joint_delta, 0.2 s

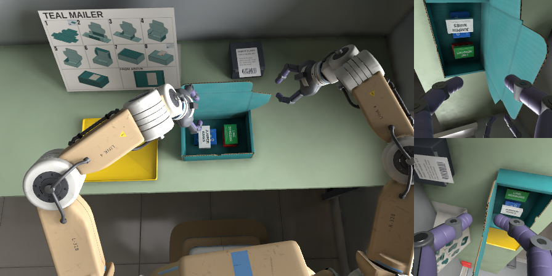R joints 117 18 -119 52 -55 47 -43, 574 -171 1060, 18 48 -86, -98 -1 -21, 25, tips 0 -21 146, 0 21 147. L joints 126 14 -101 81 -68 23 -12, 491 72 1108, 29 -30 -91, 96 8 28, 51, tips 0 35 146, 0 -32 147. Torso joints 477. Base. Camera 158 55 1930, 30 -1 -96, -4 -100 0

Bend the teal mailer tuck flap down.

R500500500501500500500501t500500500i500500500 L530471490453484512482491t500495500i500505500 B500500500
